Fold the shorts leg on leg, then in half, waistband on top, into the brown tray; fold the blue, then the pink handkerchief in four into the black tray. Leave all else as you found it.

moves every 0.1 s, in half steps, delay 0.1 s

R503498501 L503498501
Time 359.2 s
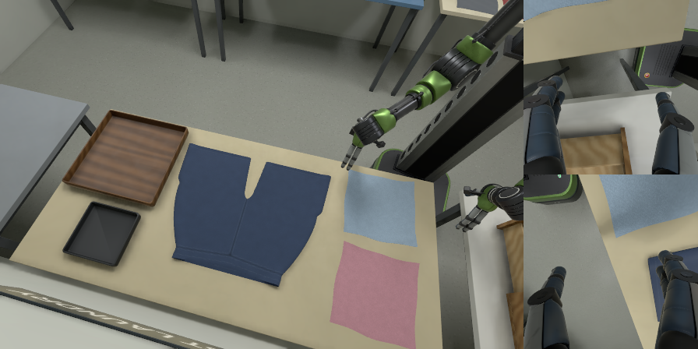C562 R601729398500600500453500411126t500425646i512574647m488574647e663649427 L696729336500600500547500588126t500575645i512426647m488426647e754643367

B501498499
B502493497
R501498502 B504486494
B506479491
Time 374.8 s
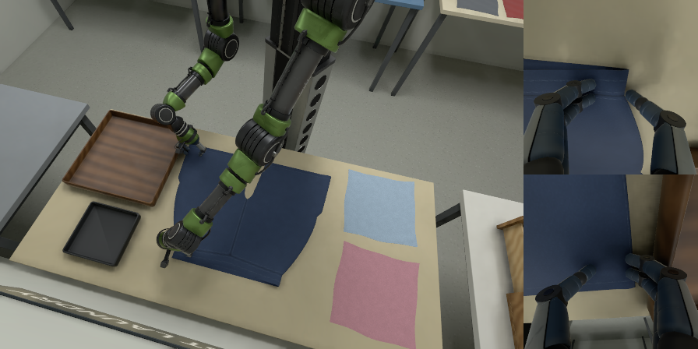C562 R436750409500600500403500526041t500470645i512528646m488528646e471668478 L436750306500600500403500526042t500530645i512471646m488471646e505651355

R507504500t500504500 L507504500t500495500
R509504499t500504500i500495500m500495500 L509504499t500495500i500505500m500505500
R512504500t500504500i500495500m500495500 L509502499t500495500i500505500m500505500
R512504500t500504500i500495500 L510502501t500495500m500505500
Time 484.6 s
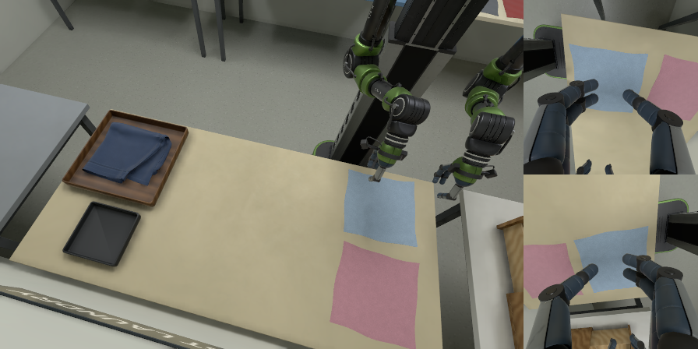C562 R601695357499600500531500595035t500473646i512525647m488525647e598668455 L653695342499600501479501402034t500526645i512474647m488475647e703668426

hold
hold
hold
hold
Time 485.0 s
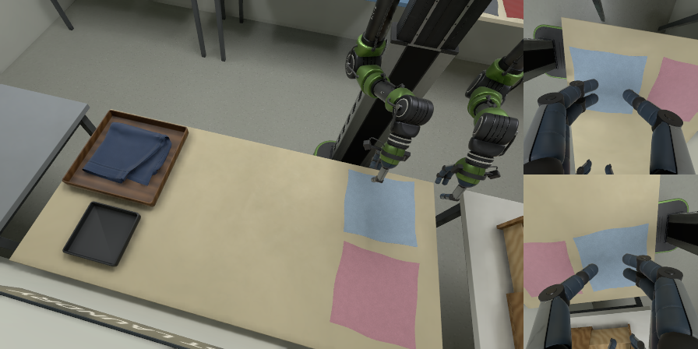C562 R602695356499600500531500595035t500473646i512525647m488525647e599668454 L655695342500600501479500402034t500526645i512474647m488475647e705668426

hold
hold
hold
R501504502 L501504502
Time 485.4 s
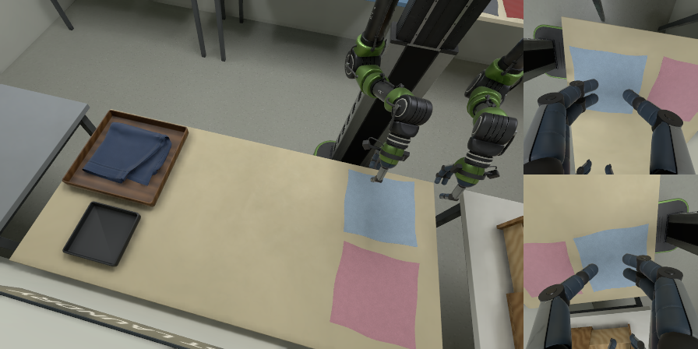C562 R602695356500600500531500595035t500473646i512525647m488525647e599668454 L655695342500600501479500402034t500526645i512474647m488475647e705668426

R499514503e500516500 L499514503e500516500
R499530503e500532500 L499530503e499532498
R499544503e500548500 L499546503e499548498
R501558502e500554500 L501558502e500554500
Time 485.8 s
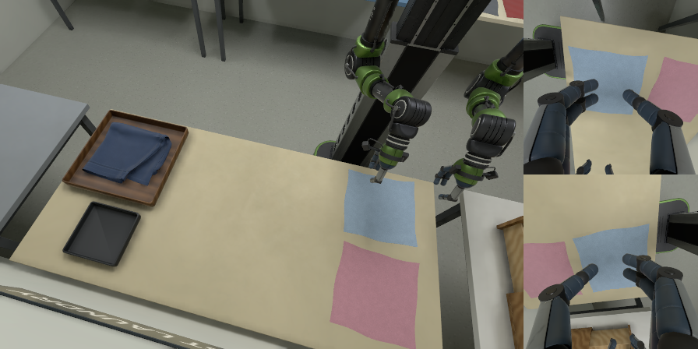C562 R602697357500600500531500595035t500473646i512525647m488525647e599670454 L654697342500600501479500402034t500526645i512474647m488475647e705670426

R501566502e499556503 L501566502e502556503
R501564502e499556503 L501564502e501556502
R501558502e500556500 L501558502e501556502
R501554502e500556500 L501554502e500556500
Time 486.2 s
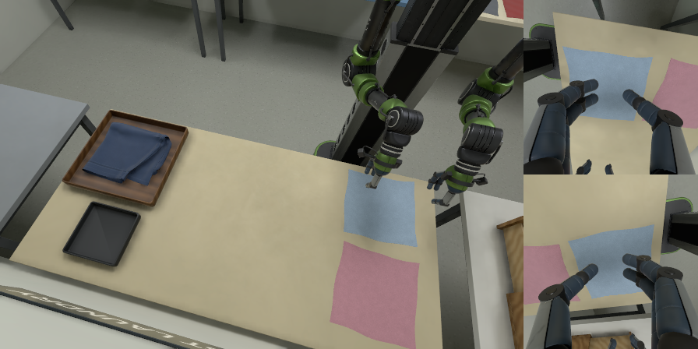C562 R602707356500600500531500595035t500473646i512525647m488525647e599679455 L655707342500600501479501402034t500526645i512474647m488475647e705679426

R501554502e500556500 L501554502e500556500
R501556502e500556500 L501556502e500556500
R501556502e500556500 L501556502e500556500
R499556503e500556500 L499556503e500556500
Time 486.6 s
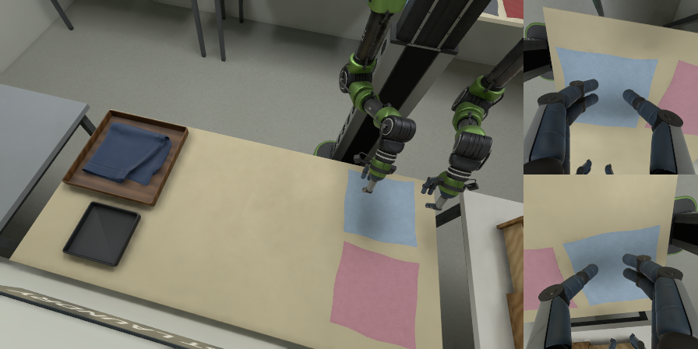C562 R602716356500600500531500595035t500473646i512525647m488525647e599688455 L655716342500600501479500402034t500526645i512474647m488475647e705688426

R499554503e500556500 L499554503e500556500
R499550503e501556497 L499552503e499556498
R501552502e501556497 L501552502e499556498
R501554502e501556497 L501554502e499556498
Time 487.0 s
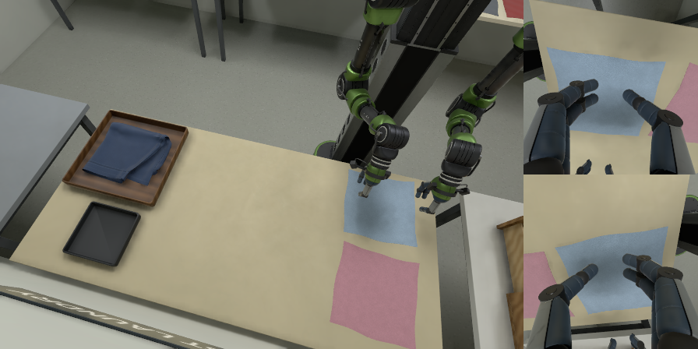C562 R602725357500600500531500595035t500473646i512525647m488525647e599697455 L654726342500600501479500402034t500526645i512474647m488475647e705697426

R501556502e500556500 L501554502e500556500
R501550502e501556497 L501550502e499556498
R501540502e501554494 L501540502e497554495
R501526502e501540494 L501526502e497540495
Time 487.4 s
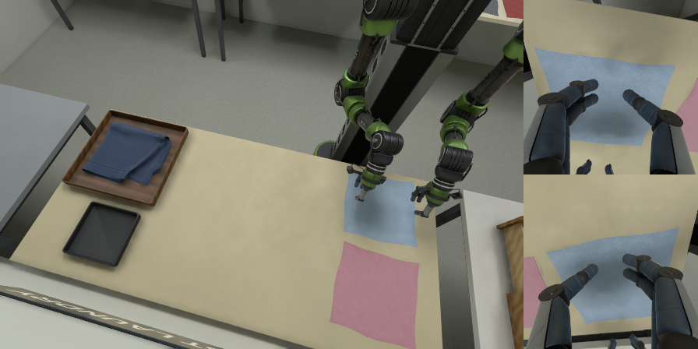C562 R602734357500600500531500595035t500473646i512525647m488525647e599706455 L655735342500600501479500402034t500526645i512474647m488475647e705706426

hold
hold
hold
hold
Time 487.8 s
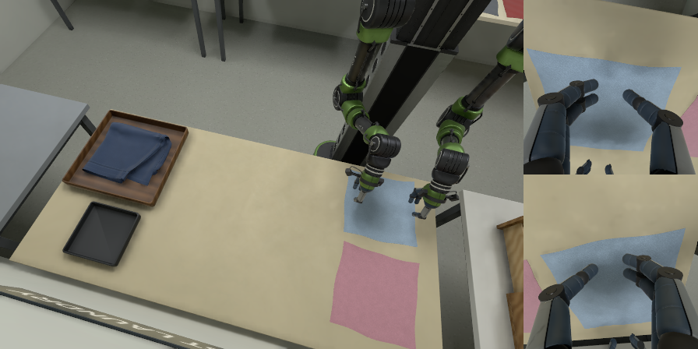C562 R602738357500600500531500595035t500473646i512525647m488525647e599711454 L655738342500600501479500402034t500526645i512474647m488475647e705711426

R498508501 L501508502
R497516499500498500500 L504516502500498500500
R496528498500496500500 L507528503500496500500
R497536495 L509536503
R496542493500496500500 L509542503500496500500
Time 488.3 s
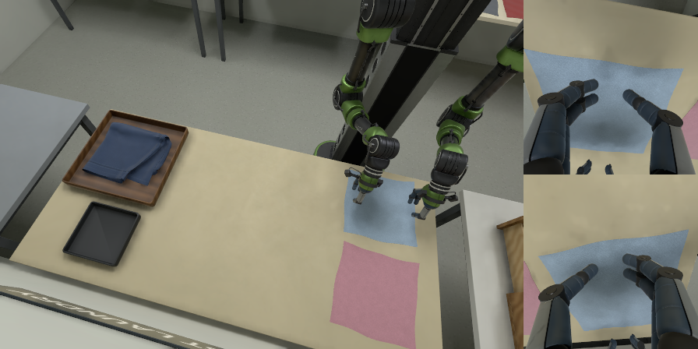C562 R601740356500600500530500595035t500473646i512525647m488525647e599711455 L655740342500600501480501402034t500526645i512475647m488475647e705711426

R496544493500496500500 L509542503497496499500
R497538495500494500500 L508538502497496499500
R498530497 L507530503
R497520499 L504518502500498500500
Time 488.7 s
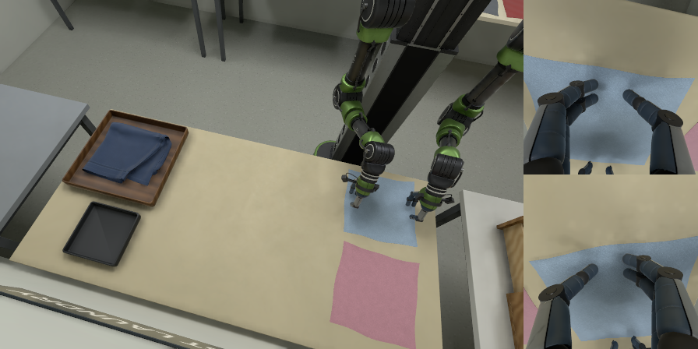C562 R601747355500600500528500596035t500473646i512525647m488525647e599711455 L656747342500600500482500402034t500526645i512475647m488475647e707711429

L503510501500498500500
hold
hold
hold
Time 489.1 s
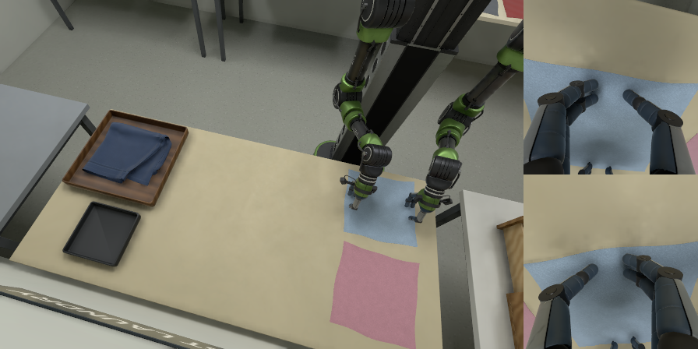C562 R600749355500600500527500596035t500473646i512525647m488525647e599711456 L657749342500600500483500401034t500526645i512475647m488475647e707711429

hold
R501502502 L499500503
R501504502 L499504503
R501506502 L501506502
R501508502 L501506502
R501508502 L501506502
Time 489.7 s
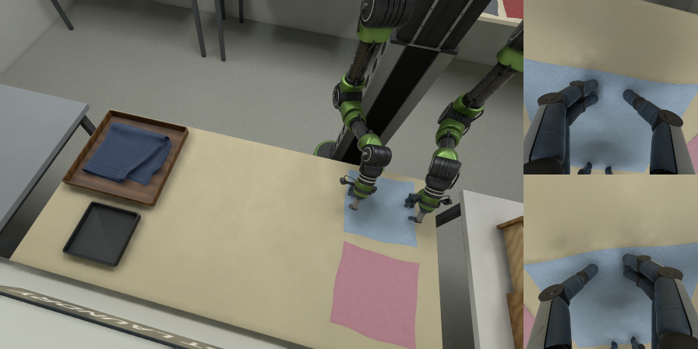C562 R600750355500600500527500596035t500473646i512525647m488525647e599711456 L657750342500600500483500401034t500526645i512475647m488475647e708711430

R501508502 L501506502
L501508502
Rt500501500
hold
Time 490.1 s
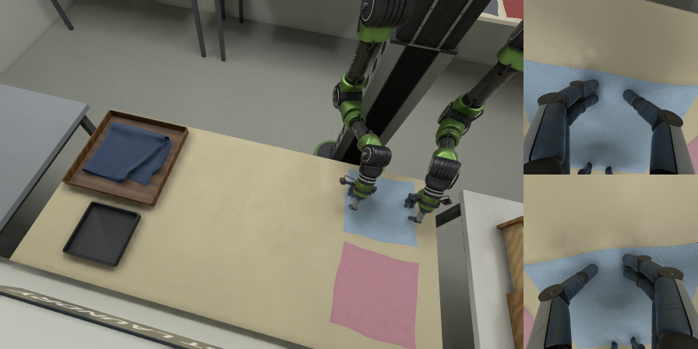C562 R600750355499600500527500596035t500473646i512525646m488525646e599711456 L657750342500600500483500401034t500526645i512475646m488476646e708711430

Ri500501501
hold
Lm500499500
hold
Li500500501
R501506502t500506500i500496500m500495500 L501506502t500495500i500504500m500504500
L501504502
R501504502i500495500
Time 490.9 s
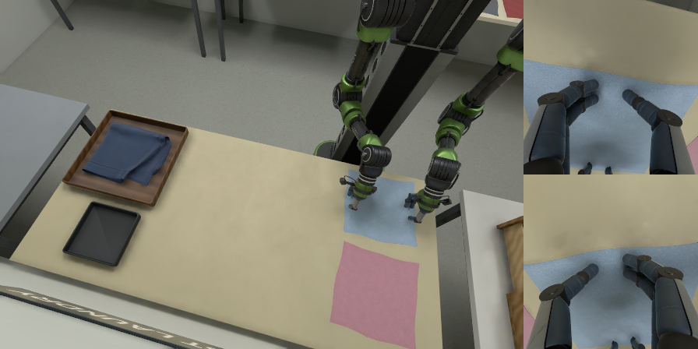C562 R600750355499600500527500596032t500475646i512524646m488524647e599711456 L657750342500600500483500401031t500524645i512475646m488476646e707711429

Rt500506500i500495500m500495500 Lt500495500i500504500m500504500
Rt500506499i500495500m500495500 Lt500495500i500504500m500504500
Rt500506499i500495500m500495500 Lt500495500i500499500m500504500
R501506504502500499500t500507499i500495500m500495500 Lt500494500m500504501
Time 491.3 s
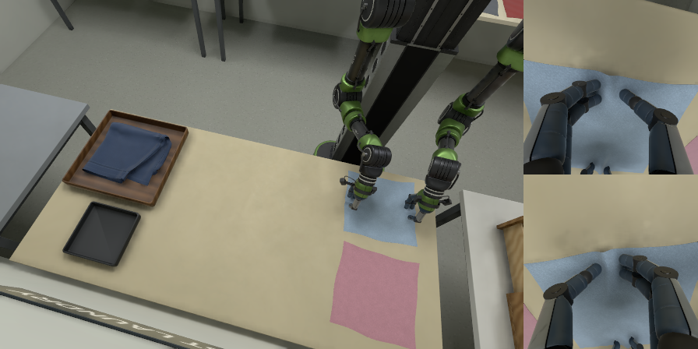C562 R600750354499600500527501596023t500479646i512519646m488519647e599711456 L657750342500600500483500401024t500521646i512478646m488481646e708711430

Rt500505500i500495500m500495500 Lm500504500
Rt500504500m500495500 Lt500494499m500505500
Rt500504500i500495500m500495500 L501506502t500494500m500505500
R500504500t500505500i500495500m500495500 Lt500494500m500505500
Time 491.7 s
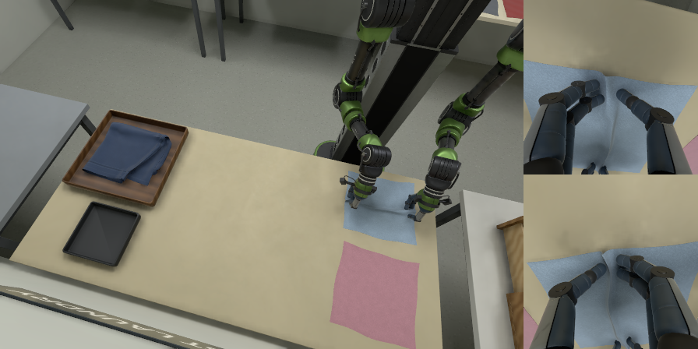C562 R600750355500600500527500596013t500486645i512515646m488515647e599711456 L657750342500600500483499401018t500516646i512477646m488485647e708711430

Rt500505500i500495500m500495500 Lt500495500m500505500
Rt500505500i500495500m500494500 Lt500494500m500505500
Rt500505500i500495500m500494500 Lt500494500m500505500
Rt500505500i500495500m500494500 Lt500493499m500506499
